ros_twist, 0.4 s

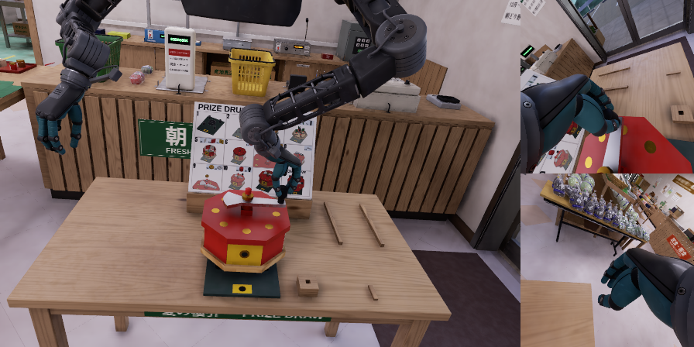R 387 -341 1142, 0 0 -100, 92 -38 0, 22, tips 15 29 124, 24 66 126, 7 65 125, -10 41 66. L 284 178 1036, 0 0 -100, 63 -78 0, 21, tips 21 -28 124, 24 -64 126, 6 -65 125, -11 -43 56. Base. Camera 1110 122 1516, -88 -1 -47, -7 99 10

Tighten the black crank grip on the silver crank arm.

right_twist: {linear: {x: 0.000, y: 0.000, z: 0.000}, angular: {x: 0.00, y: 0.00, z: 0.00}}
right_gripper: {position: 0.022}
right_thumb: {thumb_x: 0.000, thumb_y: 0.000, thumb_z: 0.000}
right_index: {index_x: 0.000, index_y: 0.000, index_z: 0.000}
right_middle: {middle_x: 0.000, middle_y: 0.000, middle_z: 0.000}
right_ring: {ring_x: 0.000, ring_y: 0.000, ring_z: 0.000}
left_twist: {linear: {x: -0.001, y: -0.001, z: -0.001}, angular: {x: -0.02, y: -0.01, z: -1.09}}
left_gripper: {position: 0.002}
left_thumb: {thumb_x: -0.006, thumb_y: 0.000, thumb_z: 0.001}
left_index: {index_x: 0.000, index_y: 0.001, index_z: -0.002}
left_middle: {middle_x: -0.001, middle_y: 0.003, middle_z: -0.003}
left_ring: {ring_x: 0.000, ring_y: 0.000, ring_z: 0.000}
cmd_vel: {linear: {x: 0.000, y: 0.000}, angular: {z: 0.000}}
